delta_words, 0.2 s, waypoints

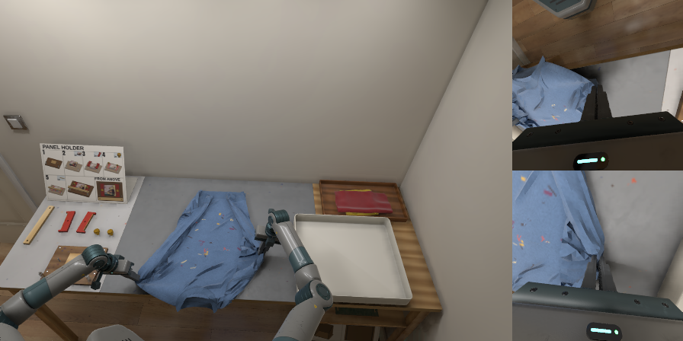R 45 1321 812, -24 97 1, 97 24 -5, 7. L -483 1303 674, 29 94 19, -95 26 16, 2. Base. Camera 1349, 1 70 71, 100 -2 0

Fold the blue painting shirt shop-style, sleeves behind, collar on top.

R right 0 tipaway 0 open 29 L up 1 cw 1 close 1 B500500500
